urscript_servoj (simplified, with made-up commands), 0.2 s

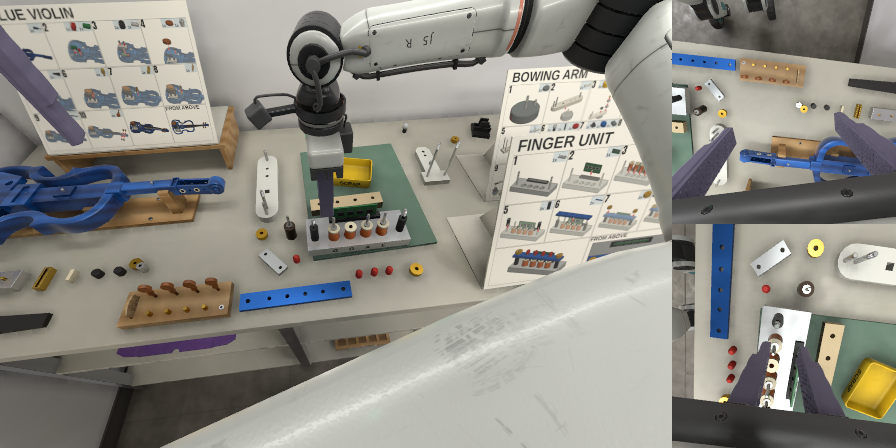R joints 106 33 -106 100 -78 81 -11, 458 -134 136, 0 0 -100, 97 -25 0, 35. L joints 112 37 -81 81 -75 115 -131, 483 219 346, 0 0 -100, 0 100 0, 128. Torso joints 400. Base. Head -22 53. Camera 139 -28 511, 56 -22 -80, -37 -93 0
right: servoj([1.8426, 0.5686, -1.8566, 1.7428, -1.3638, 1.4051, -0.1977])
right: rq_move(186)
left: servoj([1.9556, 0.6391, -1.4067, 1.4096, -1.3071, 2.0000, -2.2864])
left: rq_move(0)
set_torso([0.400])
set_base([0.000, 0.000, 0.0000])
set_head([-0.3823, 0.9251])

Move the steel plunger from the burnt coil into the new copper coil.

right: servoj([1.7934, 0.4189, -1.8424, 1.5829, -1.3700, 1.3907, -0.2029])
right: rq_move(203)
left: servoj([1.9556, 0.6387, -1.4065, 1.4087, -1.3065, 2.0000, -2.2867])
set_base([0.000, 0.000, -0.0002])
